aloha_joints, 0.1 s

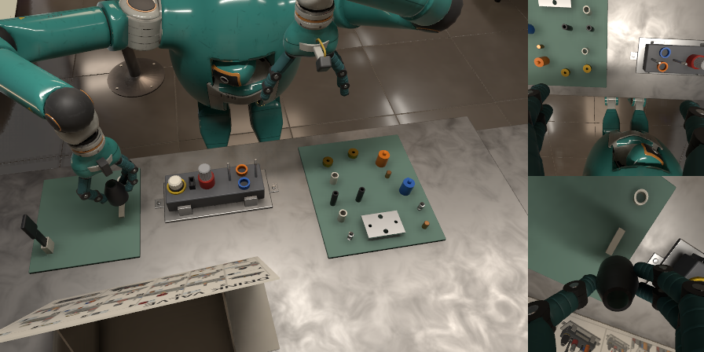R joints 116 90 -75 108 106 -94 -78, 476 -313 107, 0 0 -100, -55 84 0, 35, tips 0 -27 145, 12 25 147, -12 26 146. L joints 138 55 -61 92 -61 115 -12, 431 86 289, 0 0 -100, 0 -100 0, 126, tips 0 75 145, 12 -74 147, -12 -74 147. Torso joints 382. Base. Camera 979 -81 821, -56 9 -82, 16 99 1
[2.408, 0.959, -1.064, 1.607, -1.061, 2.004, -0.206, 1.00, 0.000, 0.075, 0.145, 0.012, -0.074, 0.147, -0.012, -0.074, 0.147, 2.023, 1.577, -1.300, 1.887, 1.856, -1.640, -1.365, 0.28, 0.000, -0.027, 0.145, 0.012, 0.025, 0.147, -0.012, 0.026, 0.146, 0.382, 0.000, 0.000, 0.000]

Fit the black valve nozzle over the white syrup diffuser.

[2.408, 0.959, -1.064, 1.607, -1.061, 2.004, -0.206, 1.00, 0.000, 0.075, 0.145, 0.012, -0.074, 0.147, -0.012, -0.074, 0.147, 2.022, 1.561, -1.280, 1.901, 1.861, -1.650, -1.478, 0.17, 0.000, -0.018, 0.143, 0.012, 0.018, 0.145, -0.012, 0.019, 0.145, 0.382, 0.000, 0.000, 0.000]
